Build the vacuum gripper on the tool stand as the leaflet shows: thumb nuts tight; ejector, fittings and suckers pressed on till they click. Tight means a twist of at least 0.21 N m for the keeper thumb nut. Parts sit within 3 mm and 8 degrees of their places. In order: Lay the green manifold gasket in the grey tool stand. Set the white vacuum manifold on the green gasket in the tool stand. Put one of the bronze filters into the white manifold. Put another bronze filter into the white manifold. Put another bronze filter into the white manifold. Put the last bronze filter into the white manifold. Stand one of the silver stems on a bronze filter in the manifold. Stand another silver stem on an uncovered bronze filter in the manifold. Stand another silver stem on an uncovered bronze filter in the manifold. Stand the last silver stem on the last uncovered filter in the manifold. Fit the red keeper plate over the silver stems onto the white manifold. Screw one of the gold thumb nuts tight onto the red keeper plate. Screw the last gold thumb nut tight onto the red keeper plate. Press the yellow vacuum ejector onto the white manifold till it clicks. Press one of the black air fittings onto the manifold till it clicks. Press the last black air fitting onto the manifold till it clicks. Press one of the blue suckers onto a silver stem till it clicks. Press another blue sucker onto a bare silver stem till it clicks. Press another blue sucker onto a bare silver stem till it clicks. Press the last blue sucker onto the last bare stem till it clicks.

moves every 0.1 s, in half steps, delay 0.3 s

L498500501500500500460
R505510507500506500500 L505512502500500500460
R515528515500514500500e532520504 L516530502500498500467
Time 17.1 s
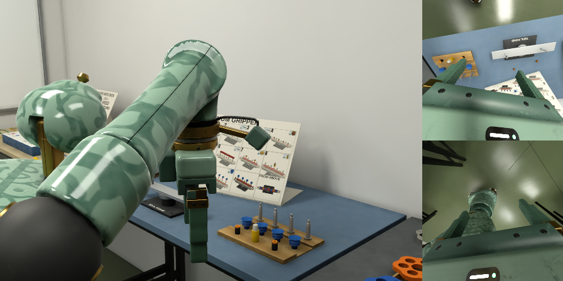C513 R494569401499600500512500401110e465543341 L479573594500600500466500594110e480545528

R531550526500522500500e547530508 L528554503500496500500
R543566534500530500500e552532514 L537574506500494500500
R544574536500534500500 L543584510500494500500
R541576534502536499500 L545588509500494500500
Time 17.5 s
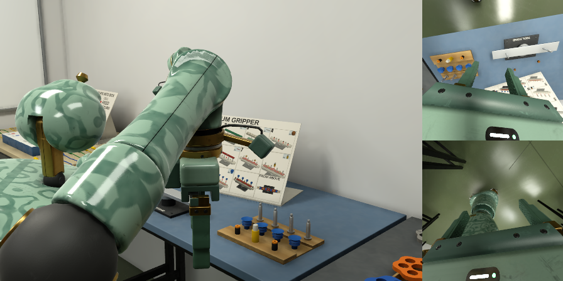C513 R496574404499600500505500400110e469545341 L481578595500600500465500594059e482547528

R530568520501536497500 L544590507500494500500
R516560502501536497500 L544590507502494499500
R496550480502536499500 L544588507502494499500
R476542460502536499500 L544588507500494500500
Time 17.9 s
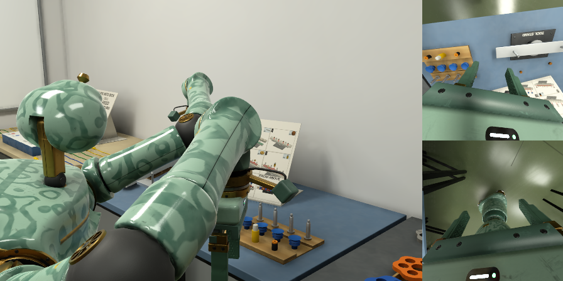C513 R506590411499600500479499402110e480552345 L492598596500600500461500592059e488559527

R461532441500538500500 L543586508499494498500
R448524426500538500500 L541584508501496497500
R441518419500536500500 L535570506502496499500
R439518415500536500500 L526550504
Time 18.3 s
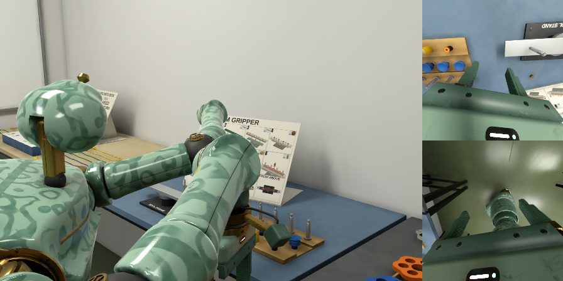C513 R504601405500600500452500412110e480560339 L502618598499600500457500590059e493572528

R440516417499536503500 L514528503
R442512421499536503500 L505510502501498497500
R447500434498536501500
R455484452498536501500 L498498501500500500500
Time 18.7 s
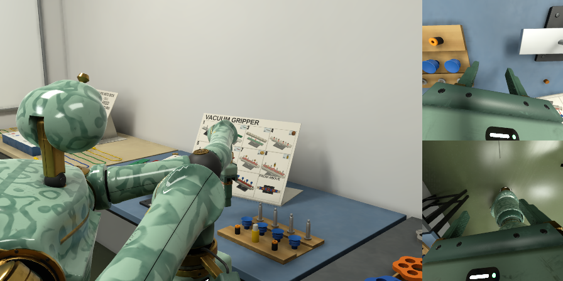C513 R493605389501600501432501427110e464571325 L508631599499600500454500589059e494582529

R466464471499536503500
R474446491499534503500
R485442505498528501500
R491450510498520501500 L499498498
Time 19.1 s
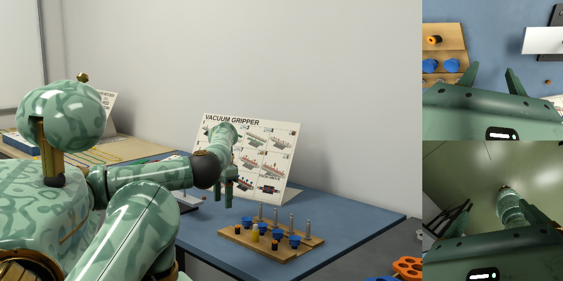C513 R481604374501600501412501452110e449582317 L509633599500600500454500589059e494583530

R495466509498512501500
R498484505500506500500
hold
hold
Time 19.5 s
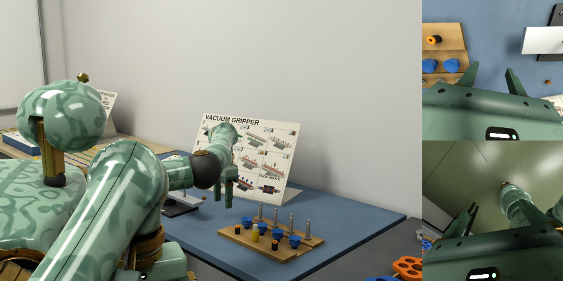C513 R478593375500600500405500470110e451577319 L509633599500600500454500589059e494583529

hold
hold
L498498501
hold
L498498501
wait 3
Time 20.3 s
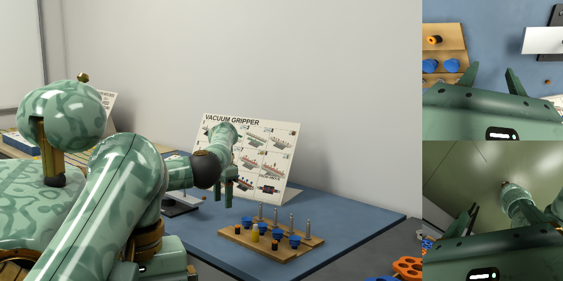C513 R478592375500600500404500471110e452576319 L509632599500600500454500589059e494583529

R497492499e496492500 L498490501e496492500
R497478499e494478501 L497476499e492480501
R495466498e494466501 L496464500499500498500e487470501
R496456500e494460501 L498456501e484462503
R497450499e493452503 L498450501e484458503
R499458498e494458501 L498458501e486464502
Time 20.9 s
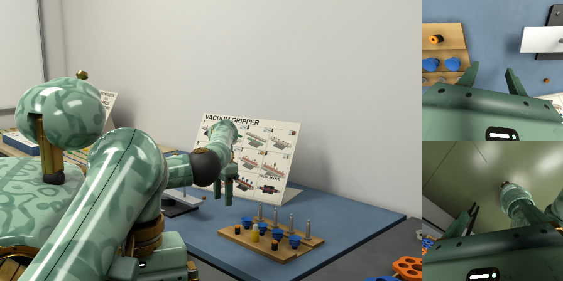C513 R478590375500600500404500471110e451573319 L509630599500600500454500589059e493580530

R498466501e496466500 L500466500e486468502
R498468501e496466500 L500466500e486468502
R499464498499500498500e494462501 L498464501e486466502
R499462498e494462501 L498462501e486464502
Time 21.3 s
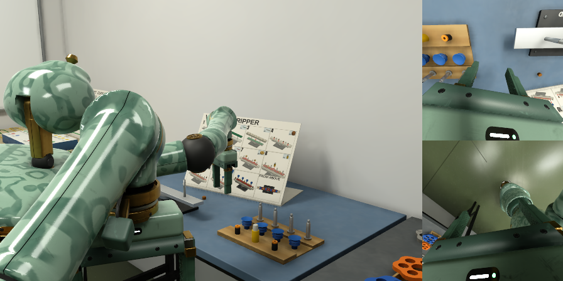C513 R477580375500600500404500471110e450564320 L509620599501600500454500589059e490572531

R498464501e494462501 L500464500e486466502
R500466500e494462501 L500466500e486466502
R500464500e494462501 L500464500e486464502
R500464500e494462501 L498464501e486466504
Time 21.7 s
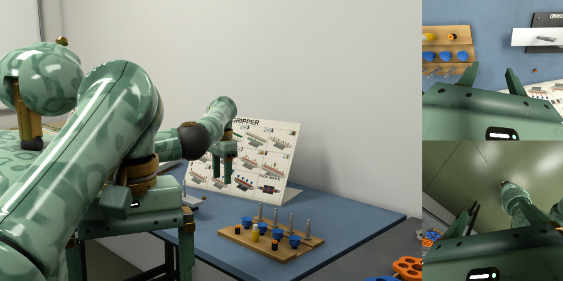C513 R477572375501600500404501471110e448556320 L509612599501600500454500589059e487564532

R500464500e494462501 L498466501e486468502
R500462500e494460501 L500464500e486466504
R500462500e494460501 L500462500e486466504
R500462500e496460502 L500464500e486466504
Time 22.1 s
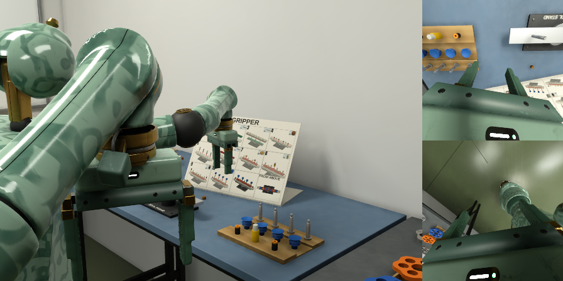C513 R478564375501600500404501471110e447547320 L509604599501600500454500589059e484556533

R500464500e496462500 L500466500e487468506
R500472500501500502500e493464499 L500474500e489472505
R500486500e496478500 L500486500e493486503
R502496499500500500500 L500496500501500502500
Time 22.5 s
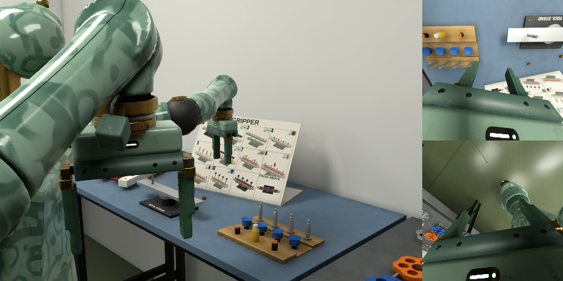C513 R478556375501600500404501471110e446538320 L509596599500600500454500589059e481549534

hold
hold
hold
hold
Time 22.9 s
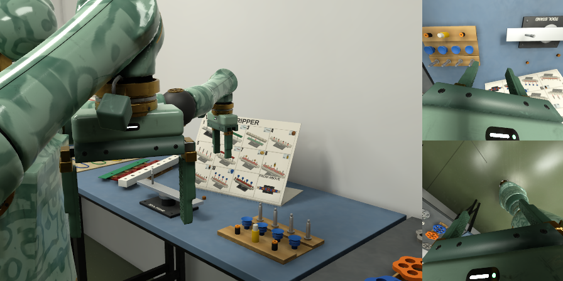C513 R478553375500600500404500471110e445533320 L509593599500600500454500589059e479545535

L500498500 B501501501
B503505505
B506512511
B509518518
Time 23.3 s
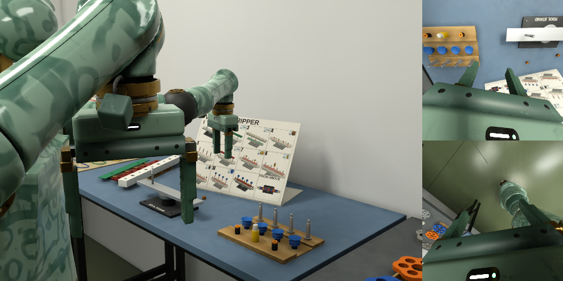C513 R478553375500600500404500471110e445533320 L509593599500600500454500589059e479545535

B512524524
B515530529
R499498503 B517535534
L499500503 B519540539
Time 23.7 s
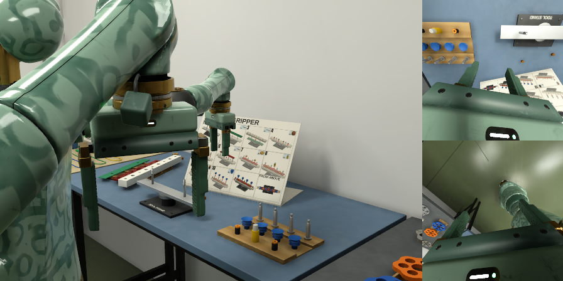C513 R483553382500600500405500468110e451533327 L506593608500600500451500587059e478545542

B521544543
B523547546
B524550549
B524551551
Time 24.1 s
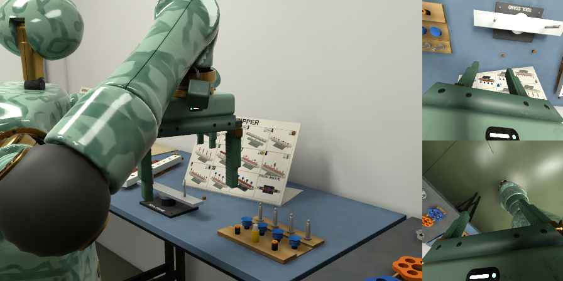C513 R495553408500600500409500458110e469533350 L495593634500600500442500582059e473545566

B525552552
B525553551
B525552550
B524550549
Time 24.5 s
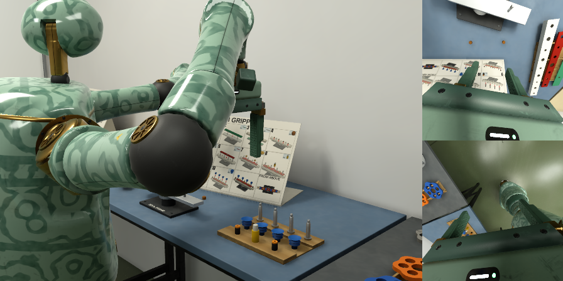C513 R507553446500600500416500445110e491533384 L473593670499600500431500572059e462545600

B523547546
B521544543
B519540539
B517535534
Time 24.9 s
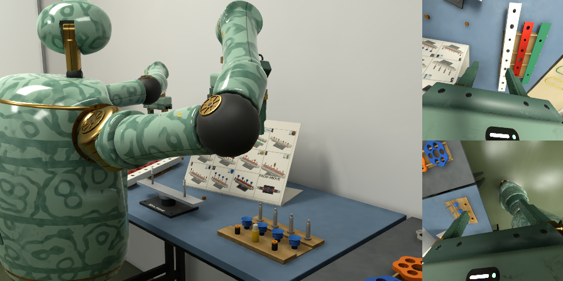C513 R514553488500600500426500433110e507533424 L445593704500600500420500560059e446545632

B515530530
B513525524
B510518518
B506512512
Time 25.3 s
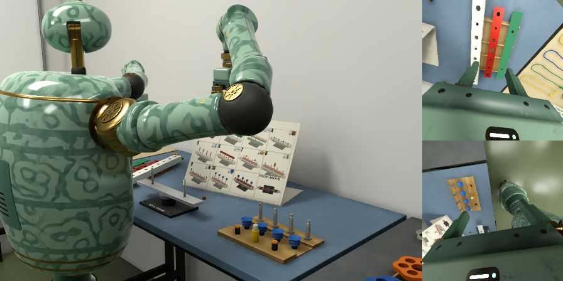C513 R514553521500600500435500424110e515533456 L420593727500600500414500550059e429545656

hold
hold
hold
hold
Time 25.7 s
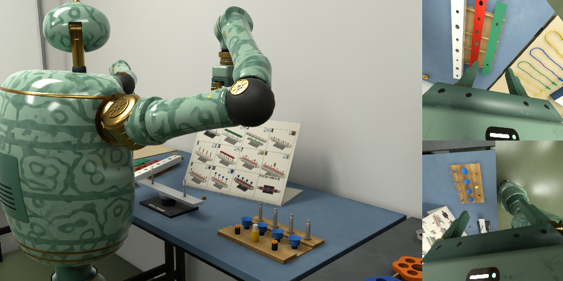C513 R513553537500600500439500421110e518533473 L407593737500600500411500545059e420545666

hold
hold
hold
hold
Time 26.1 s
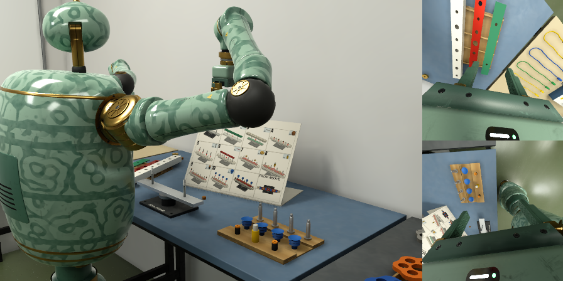C513 R513553536500600500439500421110e518533473 L407593736500600500411500545059e420545666

hold
hold
L500518500
L502542502
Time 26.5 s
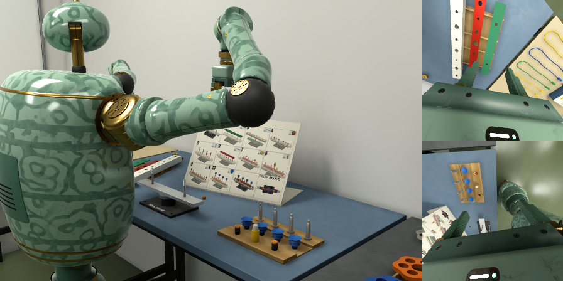C513 R513553536500600500439500421110e518533473 L407593736500600500411500545059e420545666

L505564505
L505580505
L505588505500502500500
L507590508
